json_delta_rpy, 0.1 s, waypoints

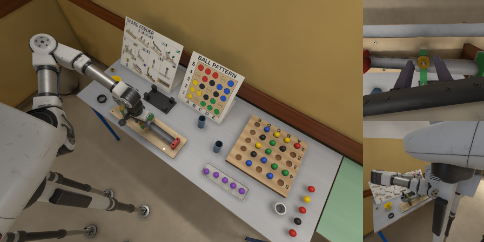R 511 -135 883, 0 0 -100, 4 100 0, 42. Base. Camera 176 -497 1770, 42 18 -89, 37 -93 -1

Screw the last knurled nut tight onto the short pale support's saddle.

{"arm": {"position": {"x": 5.6, "y": 13.0, "z": 50.0}, "rotation": {"roll": 0.0, "pitch": 0.0, "yaw": 0.1}}, "base": {"forward": -0.3, "left": -0.2, "turn_left": 0.0}}
